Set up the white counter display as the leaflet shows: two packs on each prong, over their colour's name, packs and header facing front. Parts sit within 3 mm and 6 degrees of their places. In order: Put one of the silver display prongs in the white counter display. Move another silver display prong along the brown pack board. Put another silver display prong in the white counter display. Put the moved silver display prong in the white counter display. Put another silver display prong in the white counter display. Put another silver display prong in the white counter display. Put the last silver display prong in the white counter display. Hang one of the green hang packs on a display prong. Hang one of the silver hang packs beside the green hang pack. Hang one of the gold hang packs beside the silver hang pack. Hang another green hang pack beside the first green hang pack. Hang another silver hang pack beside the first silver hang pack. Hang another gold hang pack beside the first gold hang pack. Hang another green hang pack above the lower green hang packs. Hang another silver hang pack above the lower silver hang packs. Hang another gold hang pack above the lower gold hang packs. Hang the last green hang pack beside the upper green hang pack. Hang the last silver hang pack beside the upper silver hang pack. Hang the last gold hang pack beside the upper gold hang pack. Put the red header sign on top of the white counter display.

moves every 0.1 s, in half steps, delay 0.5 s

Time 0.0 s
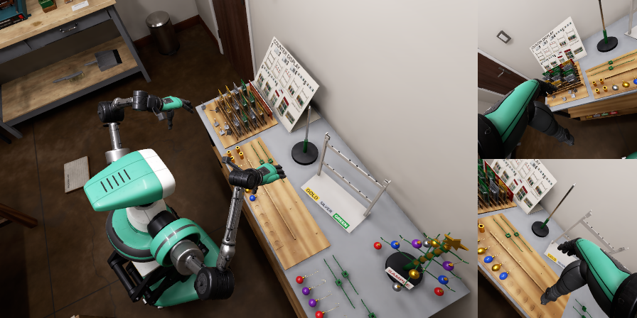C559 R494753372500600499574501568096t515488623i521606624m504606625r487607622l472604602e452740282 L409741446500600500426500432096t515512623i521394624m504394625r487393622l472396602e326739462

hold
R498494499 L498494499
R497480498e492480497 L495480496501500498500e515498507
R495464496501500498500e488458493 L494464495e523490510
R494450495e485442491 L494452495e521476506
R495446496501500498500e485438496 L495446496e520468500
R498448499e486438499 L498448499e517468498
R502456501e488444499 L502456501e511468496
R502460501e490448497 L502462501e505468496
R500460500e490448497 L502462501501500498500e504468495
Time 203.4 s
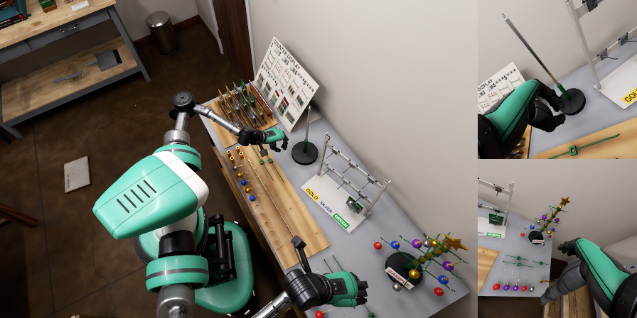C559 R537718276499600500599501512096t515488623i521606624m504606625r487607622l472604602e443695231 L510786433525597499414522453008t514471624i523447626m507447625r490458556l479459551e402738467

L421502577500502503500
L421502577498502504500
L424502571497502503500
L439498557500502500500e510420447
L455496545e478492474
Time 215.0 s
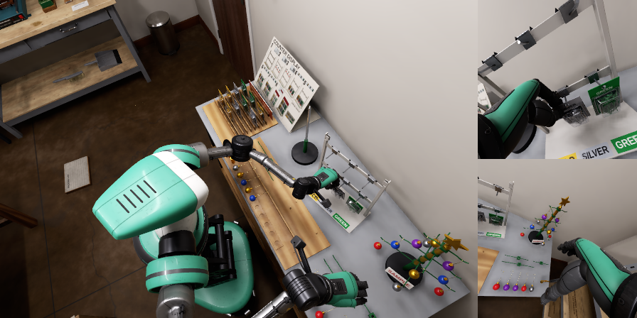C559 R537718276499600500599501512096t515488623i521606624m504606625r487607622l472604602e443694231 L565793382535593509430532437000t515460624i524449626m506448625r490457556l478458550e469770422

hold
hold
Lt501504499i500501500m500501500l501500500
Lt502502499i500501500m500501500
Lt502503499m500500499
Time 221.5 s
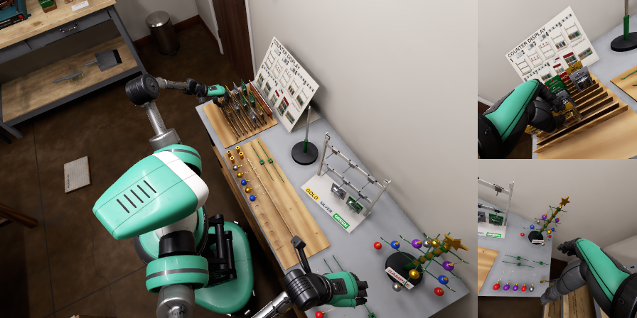C559 R537718276499600500599501512096t515488623i521606624m504606625r487607622l472604602e443695231 L445791504520598496411517458006t514471624i524451625m506449625r490457556l479458550e388691443

L517522498r500500502l500500502
L510524499
L504522499r500500502
L500518500l500500501
L500512500r500501501
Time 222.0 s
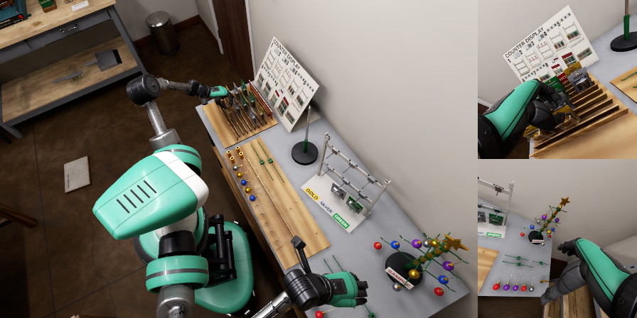C559 R537718276499600500599501512096t515488623i521606624m504606625r487607622l472604602e443695231 L449794503520598496411517458016t515469624i524438626m506438625r490459563l478460556e388692445

Lr500501501l501500501
hold
Ll501501501
hold
hold
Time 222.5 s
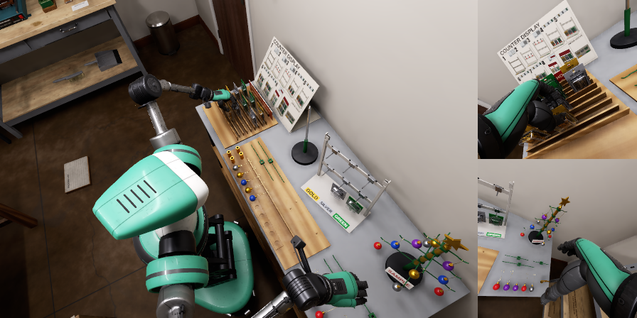C559 R537718276500600500599501512096t515488623i521606624m504606625r487607622l472604602e443695231 L451799503520598496411517458017t515469624i524437625m506437625r490459565l478460559e387696448

Lt500496500i500505500m500505500
hold
Lt500496500i500505500m500505500
Lt500497500i500505500m500505500
Lt500497500i500505500m500505500
Lt500497500i500506500m500505500
Lt500496500i500505500m500504500
hold
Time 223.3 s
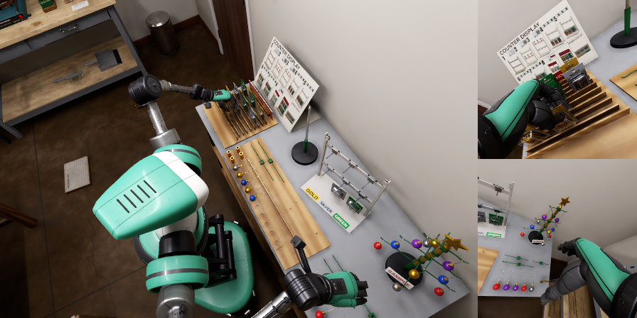C559 R537718276500600500599501512096t515488623i521606624m504606625r487607622l472604602e443695231 L451799503520598496411517458008t515465624i524442625m506442625r490460566l479461560e387696448

Lt500499500m500501499
Lt501495498i499505498m500503498r500500499l500500499
Lt501489496i498507497m499505497r500500497l500500497
Lt501486495i497508497m499507497
Lt501487495r500500497l501500497
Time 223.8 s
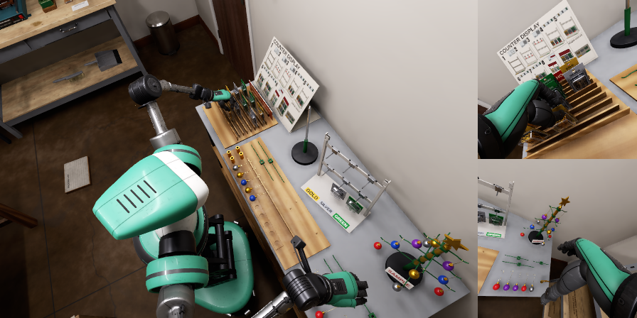C559 R537718276500600500599501512096t515488623i521606624m504606625r487607622l472604602e443695231 L451799503520598496411517458000t515462624i524448626m506448626r490460566l479461560e387696448

Li498508497r500500497l501499497
Lr500500497
Lr500500497l500500498
L499496499r500500497l500500498
L499492499
L500488500
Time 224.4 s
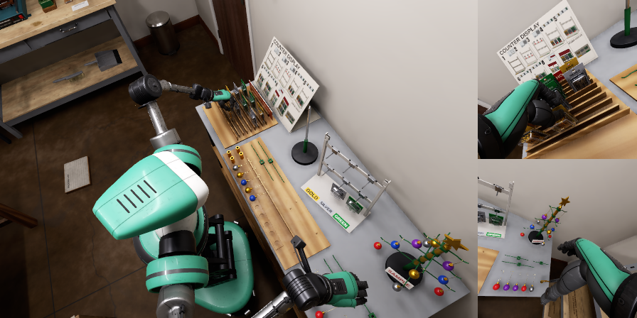C559 R537718276499600500599501512096t515488623i521606624m504606625r487607622l472604602e443695231 L451799503520598496411517458000t515461624i523449626m506449625r490460562l479461556e387696448

L499482499r499499499l500499499
L499482499
L500480500
L500476500r500499499l500499499
L500466500
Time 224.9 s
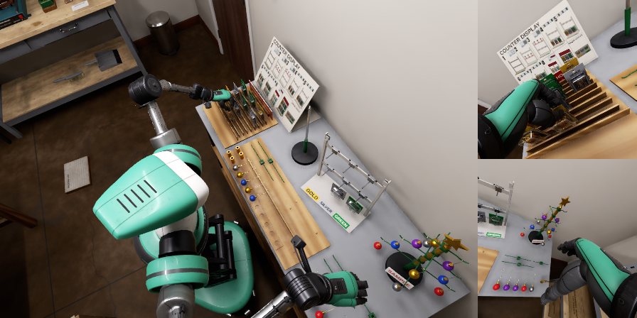C559 R537718276500600500599501512096t515488623i521606624m504606625r487607622l472604602e443695231 L451797503520598496411517458000t515461624i524450626m506449625r491460558l479460553e387695447

L500454500
L504448493r500499499
L510450482e502470468
L523462460e456492470
L537474438502498496500r500498499e406524476
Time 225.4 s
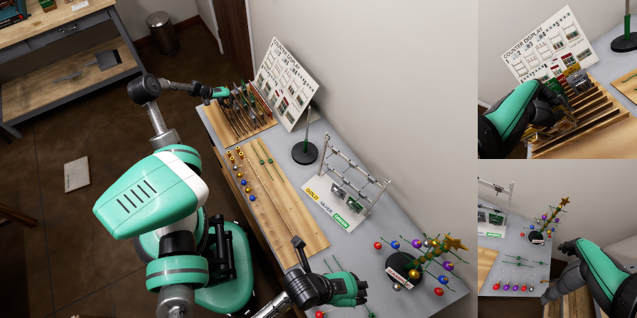C559 R537718276499600500599501512096t515488623i521606624m504606625r487607622l472604602e443695231 L451791503520598496411517458000t515461624i524450626m506449625r490459557l478459551e389691444

L551486425505494490500e400542484
L561498418506490486500
L569510419509488483500
L576518423509486480500
L581522432511484476500
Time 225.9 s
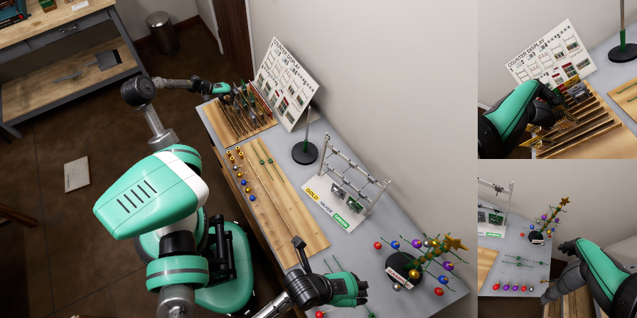C559 R537718276499600500599501512096t515488623i521606624m504606625r487607622l472604602e443695231 L457780492522597498412519457000t515461624i524450626m506449625r490457556l478459551e380688436

L584524440512482475500e492626576
L589522449512482475500
L595522455512482475500
L599522454511484479500
L598518449508486485500
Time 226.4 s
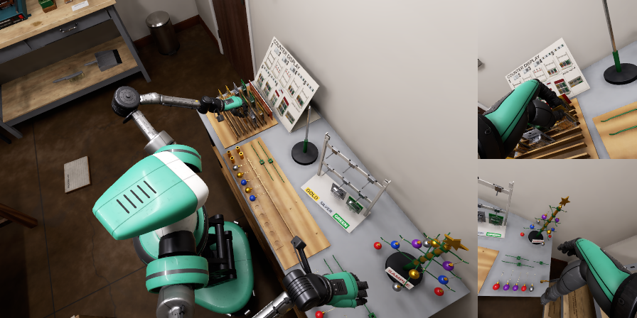C559 R537718276499600500599501512096t515488623i521606624m504606625r487607622l472604602e443695231 L476783474537592508422536450000t515461624i524450626m506449625r490457556l478459551e365707442

L587514441504490493500
L575506427501494499500
L562500414497498506500
L553494407495500510500
L546492402494504514500
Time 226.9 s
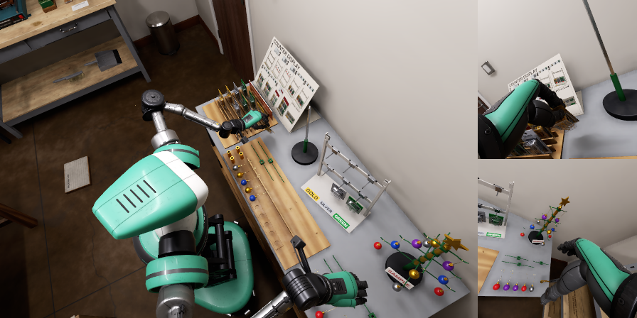C559 R537718276500600500599501512096t515488623i521606624m504606625r487607622l472604602e443695231 L502788460553581523439556444000t515461624i524450626m506449625r490457556l478459551e386733463

L543492400492506515500
L544494401492506515500e605530478
L547496401494506517500e610522468
L548500403494506517500e607518460
L548502403492506515500e602518451
